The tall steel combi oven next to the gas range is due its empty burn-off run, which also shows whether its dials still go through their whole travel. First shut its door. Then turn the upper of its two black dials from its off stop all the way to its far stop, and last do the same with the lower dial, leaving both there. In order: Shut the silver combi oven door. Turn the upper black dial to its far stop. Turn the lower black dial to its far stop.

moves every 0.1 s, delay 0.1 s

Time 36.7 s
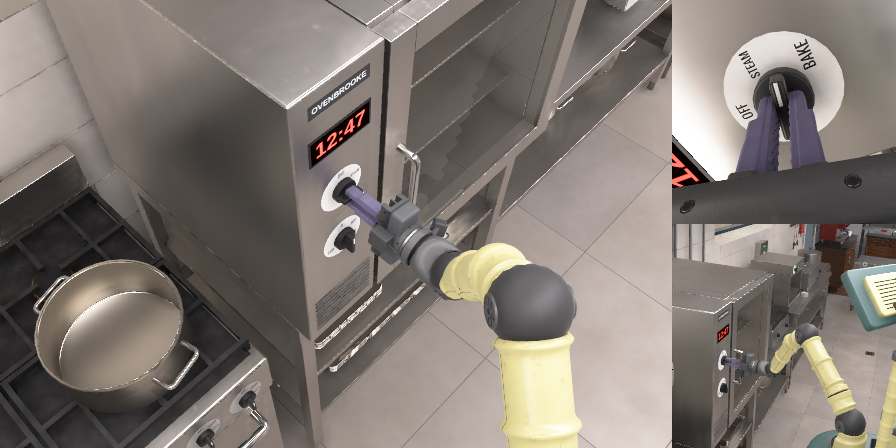C555 R502750440429500570479596480010e555688352

R501501501487500513500
R501501500488500511500
R501501500490500510500
R501501500491500509500
R501501501492500508500
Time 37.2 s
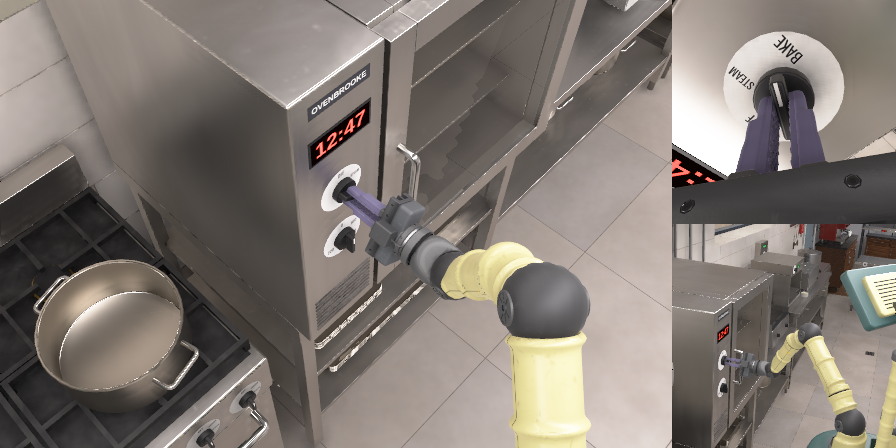C555 R502750440429500570461583460010e558688353

R501501501493500506500
R501501500495500505500
R501501500496500504500
R500501501497499503500
R501501501497500503500
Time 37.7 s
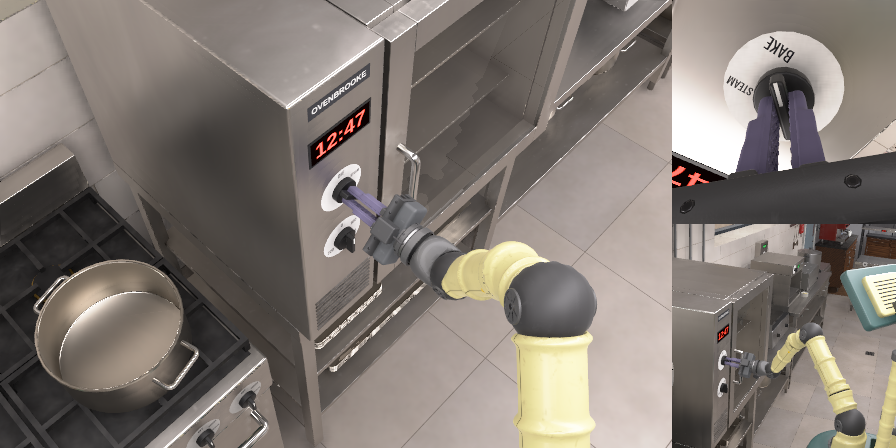C555 R502750440429500570451572450010e560689353

R502501501498500502500
R502501501498500502500
R501501500498500502500
R501501500498500502500
R501501500498500502500
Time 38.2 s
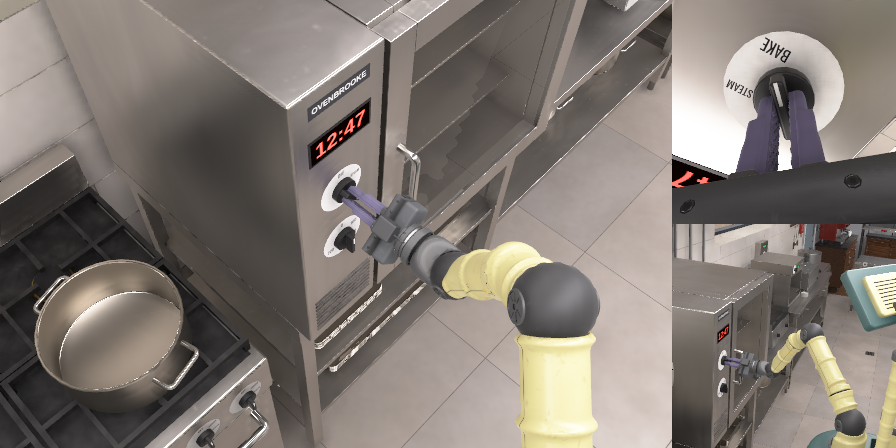C555 R502750440429500570447567447010e561689353

R501501500498500502500
R501501500498500502500
R501501500498500502500
R502501501497500503500
R500500500500500500500
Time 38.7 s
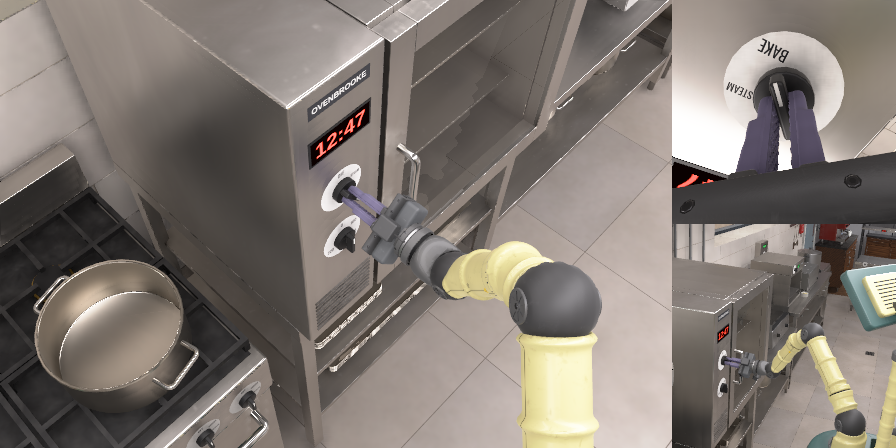C555 R502750440429500570446564446010e561689353

hold
hold
hold
hold
R500500501500500500525
